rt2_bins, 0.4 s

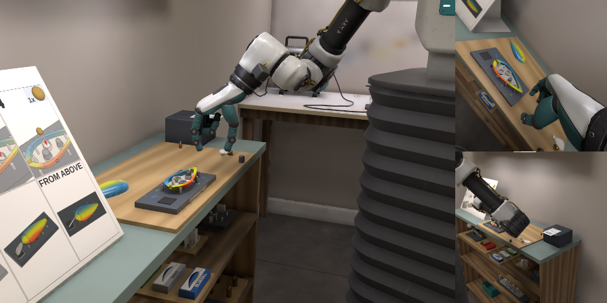R 324 -391 81, 0 0 -100, 71 -71 0, 28, tips 15 17 124, 15 77 125, 6 43 74, -10 41 66, -21 39 60. Base. Camera 1009 275 352, -71 -65 -28, -68 73 3

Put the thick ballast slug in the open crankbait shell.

0 130 128 127 128 129 128 180 128 128 128 128 128 128 128 128 128 128 128 128 128 128 128 114 132 124
